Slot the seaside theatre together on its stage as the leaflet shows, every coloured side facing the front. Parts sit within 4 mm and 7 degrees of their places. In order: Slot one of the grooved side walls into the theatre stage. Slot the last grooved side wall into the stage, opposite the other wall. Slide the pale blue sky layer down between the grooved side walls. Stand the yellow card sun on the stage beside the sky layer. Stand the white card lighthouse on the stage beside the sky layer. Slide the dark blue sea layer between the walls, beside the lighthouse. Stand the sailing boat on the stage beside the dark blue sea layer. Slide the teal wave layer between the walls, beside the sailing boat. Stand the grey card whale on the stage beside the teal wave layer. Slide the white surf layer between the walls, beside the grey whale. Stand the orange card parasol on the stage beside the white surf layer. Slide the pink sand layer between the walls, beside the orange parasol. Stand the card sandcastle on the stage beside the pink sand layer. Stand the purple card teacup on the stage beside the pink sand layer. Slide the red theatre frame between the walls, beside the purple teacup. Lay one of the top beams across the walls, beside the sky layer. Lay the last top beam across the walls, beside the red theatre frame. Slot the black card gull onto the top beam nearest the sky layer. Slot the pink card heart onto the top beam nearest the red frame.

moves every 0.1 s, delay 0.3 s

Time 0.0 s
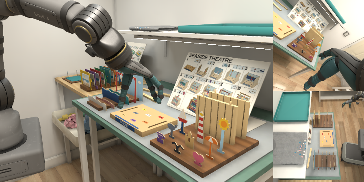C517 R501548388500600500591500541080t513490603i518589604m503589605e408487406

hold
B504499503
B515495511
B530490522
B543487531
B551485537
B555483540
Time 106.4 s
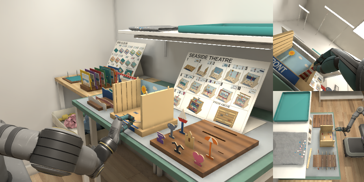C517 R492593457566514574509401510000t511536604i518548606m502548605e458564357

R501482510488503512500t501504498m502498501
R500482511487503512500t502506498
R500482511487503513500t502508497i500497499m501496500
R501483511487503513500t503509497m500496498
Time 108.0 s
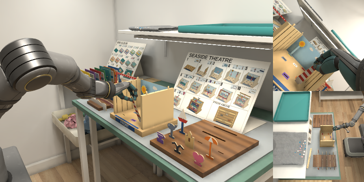C517 R494575471544582536564443551000t515538603i519550606m504548605e446520367

R503495507494502508500e493492515
R503495506495501507500
R503497504496501506500
R502497503497501504500
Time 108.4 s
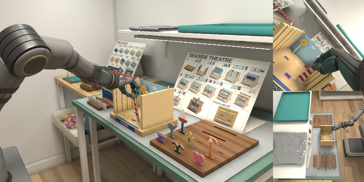C517 R495573474534590526572457554000t515538603i519550606m504548605e441514374

hold
hold
R500500500
hold
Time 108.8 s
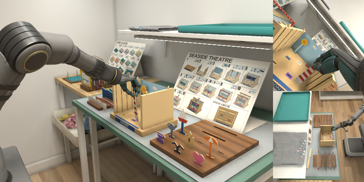C517 R495572475529593521575464555000t515538603i519550606m504548605e441513378

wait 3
R504500502500499500500
R508500504500498500500
R513500507500497499500
R517500509500496499500
R521501511500494498500
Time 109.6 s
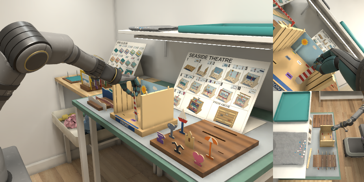C517 R495572476529594521576465555000t515538603i519550606m504548605e441513378

R524501514500493498500
R527501515500492497500
R528501516500492497500
R528501516500492497500
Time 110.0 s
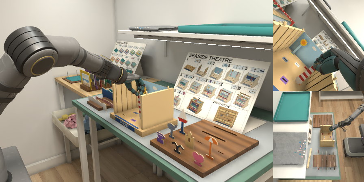C517 R501572479528593522572464559000t515538603i519550606m504548605e444516380

R525500515500493498500e515523511
R523501512500494498500
R519501510500495498500
R516503508
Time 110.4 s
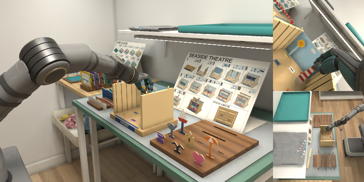C517 R510572484529593524565462566000t515538603i519550606m504548605e449522384

R513504506
R510505504501499500500
R507504502
R504502501
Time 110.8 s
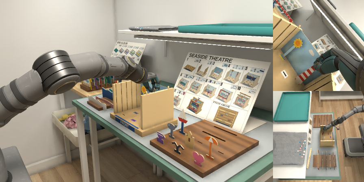C517 R517573488529592526560461570000t515538603i519550606m504548605e453529387

hold
hold
hold
hold
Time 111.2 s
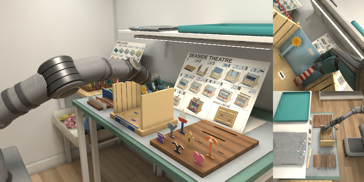C517 R520574489529592527560461570000t515538603i519550606m504548605e454532389

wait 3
R501499499
R501500499
R500501499
R500502499
R500502499
R500502500
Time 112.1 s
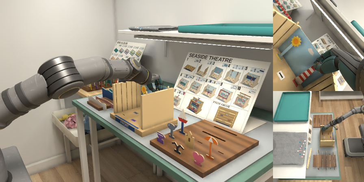C517 R520575489529592527560461570000t515538603i519550606m504548605e454532389

hold
R499501501
Rt498499501m500501501
Rt498498501m499501501
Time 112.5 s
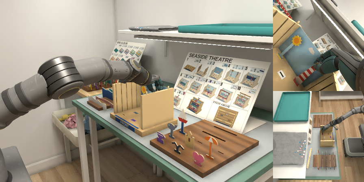C517 R520575489529592527560461570000t515538602i519550606m504548605e454532389

Rt497498501m499501502
Rt498501500m499500501
Rt499503499m500499500
Rt500506497i500497499m501499499
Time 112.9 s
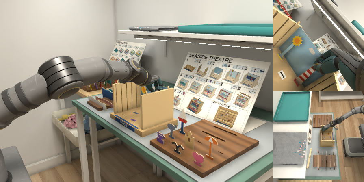C517 R520576490529592527560461570000t514536604i519549606m503549606e454532389

hold
hold
hold
hold
R500499500
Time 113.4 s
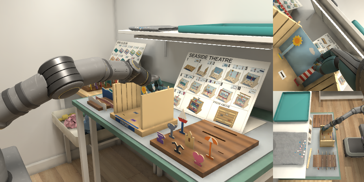C517 R520576490529592527560461570000t513536603i519549606m503548606e454532389

R500498500500501500500
R499499501500504500500t500502500m500498499
R499499502500507500500t500503500m500497498
R498499502500506500500t501505500i500497499m500496497
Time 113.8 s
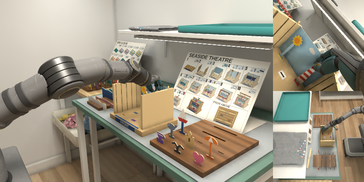C517 R520576490529592527560461570000t513537603i519549606m504549606e454532389

Rt502507499m500495497
Rt502508497
Rt502510495
hold
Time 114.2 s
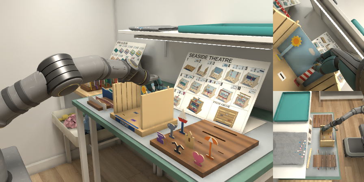C517 R520575490530592525564461566000t512536604i519548606m504548605e453531391

hold
hold
R500499500499501501500
R500498500498502502500
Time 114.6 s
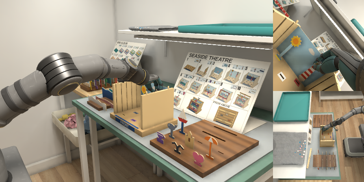C517 R519575490531592525564461566000t514538603i520550606m503548605e453531391

R499497500497502502500
R499497500497502503500
R499497500497502503500
R499498500497502503500
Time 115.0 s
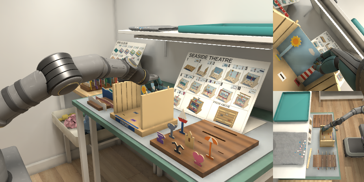C517 R519575490530592523565462566000t514538603i520550606m503548605e453531392

hold
R499500500
hold
R500501500
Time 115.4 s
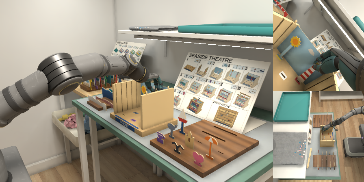C517 R519574490527594519568467565000t514538603i520550606m503548605e453531393

hold
hold
hold
hold
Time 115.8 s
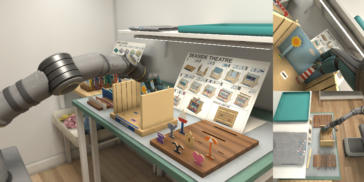C517 R519575490527595518569468565000t514538603i520550606m503548605e453531394

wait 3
R500499499500499499500
R500499499500498499500
R500500498501497498500
R500500499501497498500
R500500499501497498500
R500500499501497498500
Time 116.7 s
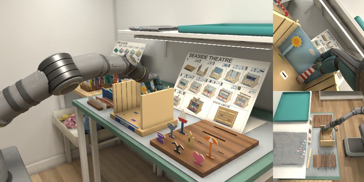C517 R519575490527594519568467566000t514538603i520550606m503548605e453531393

R501500499
hold
hold
hold
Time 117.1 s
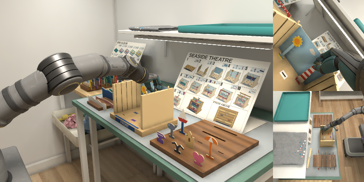C517 R519575490529593521565465568000t514538603i520550606m503548605e453531392

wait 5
R500501500
hold
R500502501
hold
hold
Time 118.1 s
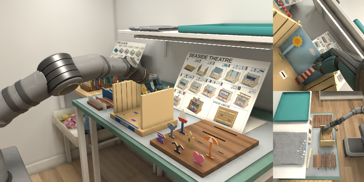C517 R519575490529593521564464568000t514538603i520550606m503548605e453531392

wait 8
R501500500
R501501500
R500501500
hold
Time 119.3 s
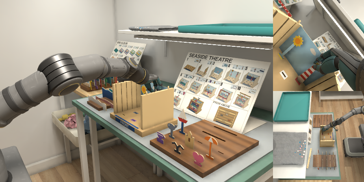C517 R519576490529593521564464568000t514538603i520550606m503548605e453531392

hold
R500500500
hold
hold
hold
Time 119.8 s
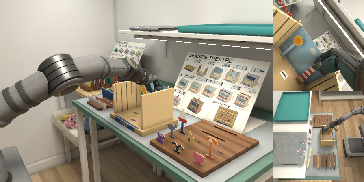C517 R519576491529593521564464568000t514538603i520550606m503548605e453531392

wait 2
R500500499
R501500499501501500500
R502501498502501501500
R503501496503501503500
R504501495504500504500
R505501495505500504500
R505502496505500503500
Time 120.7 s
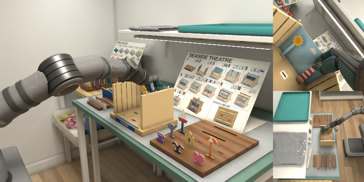C517 R519576490529593522564464567000t514538603i520550606m503548605e453531392

R505503496505500502500t499500500m500500501
R505503497505500501500m500500502
R504503498
R503503498502500500500t499503499
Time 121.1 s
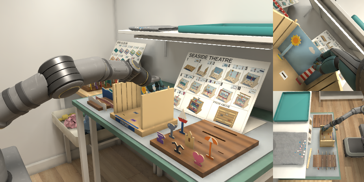C517 R520577489525593527566463565000t514538603i520550606m503548605e454532390

Rt499505498m500501500
Rt499506497m500501498
hold
hold
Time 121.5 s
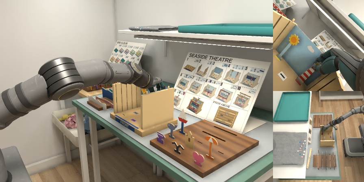C517 R521578488525592531566460564000t513536604i519549606m503548607e455533388

hold
hold
hold
Rt498485502i497499499m500501501
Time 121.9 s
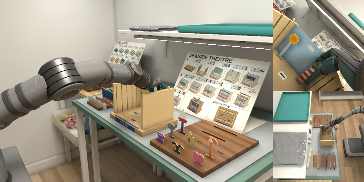C517 R521578488525592531566460564000t513537602i520550606m504548605e455533388

Rt498483501i496499498m500502501
Rt499484500
Rt499490500i498499498m500503501
Rt500499500i500499499m499503501
Rt500503501i502499501
Rt500505500i503497501m499502500
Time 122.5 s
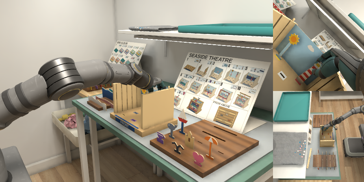C517 R522578488525592531566460564013t511523604i516549605m504549605e455533388

Ri503494500m500501499
Ri503495500
Ri501497500m501500499
Ri499499500
